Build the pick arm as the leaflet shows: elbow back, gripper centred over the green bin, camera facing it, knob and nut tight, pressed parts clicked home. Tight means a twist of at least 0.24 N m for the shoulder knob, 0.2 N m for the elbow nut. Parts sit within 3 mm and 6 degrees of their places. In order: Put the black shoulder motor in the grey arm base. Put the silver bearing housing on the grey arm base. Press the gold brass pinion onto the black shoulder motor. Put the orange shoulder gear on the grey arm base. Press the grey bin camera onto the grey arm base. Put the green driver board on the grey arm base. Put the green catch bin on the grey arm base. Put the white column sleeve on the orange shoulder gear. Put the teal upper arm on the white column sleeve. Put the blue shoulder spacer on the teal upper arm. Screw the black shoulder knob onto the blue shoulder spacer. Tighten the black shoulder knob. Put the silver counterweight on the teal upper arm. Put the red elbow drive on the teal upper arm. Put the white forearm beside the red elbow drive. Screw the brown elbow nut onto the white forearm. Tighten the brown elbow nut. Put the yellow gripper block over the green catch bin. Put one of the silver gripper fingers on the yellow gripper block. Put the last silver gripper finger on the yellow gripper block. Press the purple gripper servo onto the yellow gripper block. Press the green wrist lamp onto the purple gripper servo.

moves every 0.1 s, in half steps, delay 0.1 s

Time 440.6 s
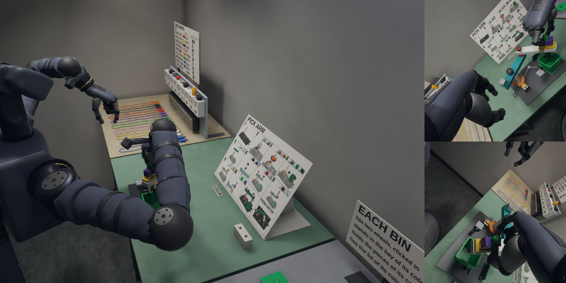C528 R452648476498600505454495589008t517532605i520564607m507545563r490543556l478542551e481620378 L407624522500600500402500482017t516476624i515430626m506457574r490460566l478461559e326594572

Rt500492502m500499506r500499503l500499503
R500502498t500491502i498503501r500498507l501497504
Rm500500506r500500505l501499505
Rt501495502m500500506r500499503
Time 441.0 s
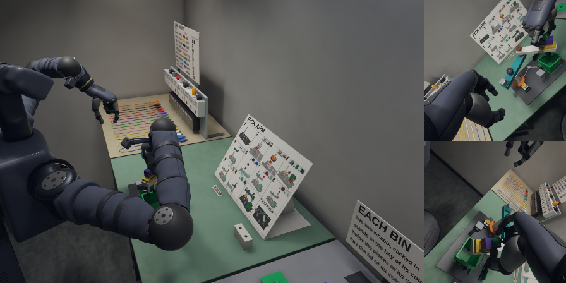C528 R452648476498600505454495589017t517524607i517568608m507544569r490541562l479539555e481620378 L407624522500600500402500482017t516476624i515430626m506457574r490460566l478461559e326594572

R500492500t501499500r500500502l500500503
R500478502t500502499r500500502
R499470502t500503499m500500501r500500502l500500502
R498472500r500500502
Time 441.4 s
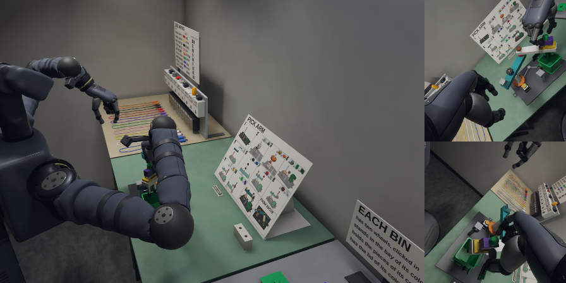C528 R452644476498600505454495589017t517524606i517568608m507544574r490541564l478539558e481619379 L407624522500600500402500482017t516476624i515430626m506457574r490460566l478461559e326594572

R498480499
Rr500499502
hold
hold
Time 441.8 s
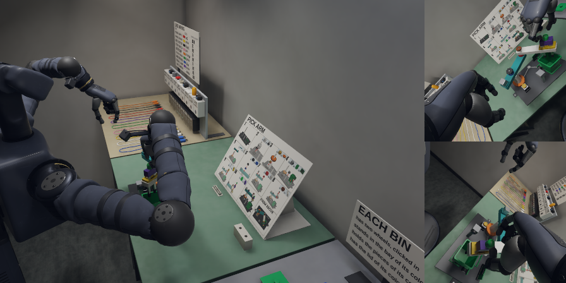C528 R452641476499600505454495589016t517525606i517568608m507544574r490540566l478540559e481618380 L407624522500600500402500482017t516476624i515430626m506457574r490460566l478461559e326594572

R501480494t499495500i499505500
R502458483t498489502i498511501
R508446463
R511440444
